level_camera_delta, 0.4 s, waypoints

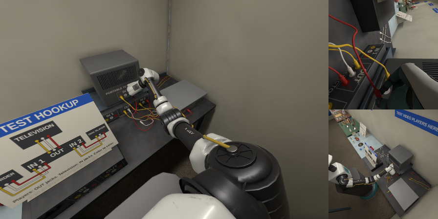R -224 503 616, -42 75 51, -77 0 -63, 0, tips 15 36 125, 16 57 126, 7 45 66, -10 42 58, -22 41 52. Base. Head -38 45. Camera 668, 1 73 69, 100 -1 0

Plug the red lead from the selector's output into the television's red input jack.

R496500505t501509497i501492497m500500500r500501500l501501499 B500500500
